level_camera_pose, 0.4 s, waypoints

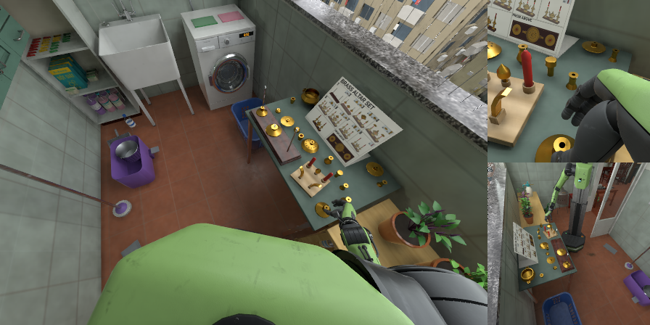R 402 759 175, -24 90 37, 84 0 54, 42, tips 15 18 124, 23 75 125, 6 75 125, -10 40 66. Base. Camera 884, 0 88 48, 100 0 0
R601690294476590537584500554042t500500500i500500500m500500500r500500500 B500500500

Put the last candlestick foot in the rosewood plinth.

R601701294477590537584500554042i500500501m501500501
